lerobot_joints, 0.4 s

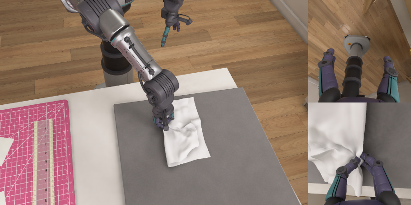R joints 119 27 5 59 -15 -56 123, 428 -329 876, 7 7 -99, -74 -67 -10, 0, tips 0 -3 98, 8 4 98, -8 4 98. L joints 113 6 71 102 110 70 -1, 275 -24 902, 0 0 -100, 0 -100 0, 83, tips 0 50 96, 8 -49 97, -8 -49 97. Torso joints 275. Camera 583 -679 1510, -28 51 -82, 85 52 3
{"right_j1.pos": 119.3, "right_j2.pos": 27.4, "right_j3.pos": 5.0, "right_j4.pos": 59.4, "right_j5.pos": -14.6, "right_j6.pos": -56.2, "right_j7.pos": 123.4, "right_grip.pos": 0, "right_thumb_x.pos": 0.0, "right_thumb_y.pos": -2.9, "right_thumb_z.pos": 97.5, "right_index_x.pos": 7.6, "right_index_y.pos": 4.1, "right_index_z.pos": 98.4, "right_middle_x.pos": -7.6, "right_middle_y.pos": 4.2, "right_middle_z.pos": 98.0, "left_j1.pos": 112.5, "left_j2.pos": 6.4, "left_j3.pos": 70.9, "left_j4.pos": 102.5, "left_j5.pos": 109.6, "left_j6.pos": 70.2, "left_j7.pos": -1.2, "left_grip.pos": 100, "left_thumb_x.pos": 0.0, "left_thumb_y.pos": 50.0, "left_thumb_z.pos": 96.0, "left_index_x.pos": 7.6, "left_index_y.pos": -49.3, "left_index_z.pos": 96.7, "left_middle_x.pos": -7.6, "left_middle_y.pos": -49.3, "left_middle_z.pos": 96.7, "t1.pos": 274.6}

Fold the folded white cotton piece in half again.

{"right_j1.pos": 123.2, "right_j2.pos": 29.3, "right_j3.pos": 2.8, "right_j4.pos": 65.6, "right_j5.pos": -15.7, "right_j6.pos": -53.3, "right_j7.pos": 123.1, "right_grip.pos": 0, "right_thumb_x.pos": 0.0, "right_thumb_y.pos": 14.9, "right_thumb_z.pos": 87.3, "right_index_x.pos": 7.6, "right_index_y.pos": -10.9, "right_index_z.pos": 90.6, "right_middle_x.pos": -7.6, "right_middle_y.pos": -9.8, "right_middle_z.pos": 90.6, "left_j1.pos": 112.5, "left_j2.pos": 6.4, "left_j3.pos": 70.9, "left_j4.pos": 102.5, "left_j5.pos": 109.6, "left_j6.pos": 70.2, "left_j7.pos": -1.2, "left_grip.pos": 100, "left_thumb_x.pos": 0.0, "left_thumb_y.pos": 50.0, "left_thumb_z.pos": 96.0, "left_index_x.pos": 7.6, "left_index_y.pos": -49.3, "left_index_z.pos": 96.7, "left_middle_x.pos": -7.6, "left_middle_y.pos": -49.3, "left_middle_z.pos": 96.7, "t1.pos": 274.7}
